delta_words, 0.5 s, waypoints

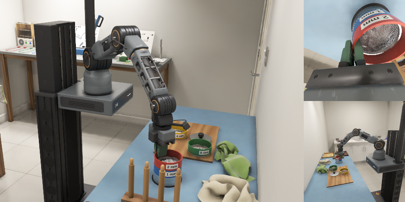R 55 568 1043, 0 100 0, 56 0 -83, 6. Base. Camera 656, 1 33 94, 100 -4 0

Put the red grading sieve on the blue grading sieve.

R left 1 down 1 away 1 tipaway 0 open 21 B500500501
